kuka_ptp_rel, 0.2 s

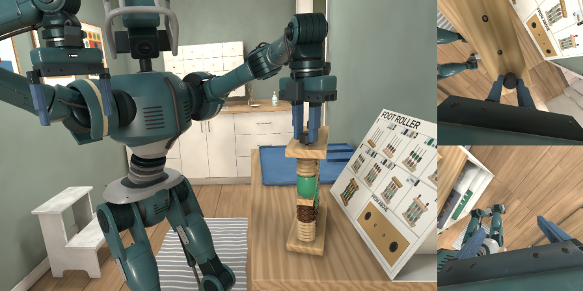R joints 17 119 20 123 -45 102 -141, 259 -326 346, 0 0 -100, 0 -100 0, 110. L joints 110 -2 -98 42 -70 99 120, 566 8 265, -1 0 -100, 97 -24 -1, 28. Torso joints 406. Base. Camera 841 -560 408, -66 71 -25, 74 67 -7

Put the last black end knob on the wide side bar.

R: PTP_REL {A1 0.07, A2 -0.02, A3 0.00, A4 0.03, A5 0.03, A6 0.03, A7 0.03}
L: PTP_REL {A1 -0.24, A2 0.65, A3 1.19, A4 1.31, A5 -1.27, A6 0.00, A7 -17.17}
L: GRIP(0.4)
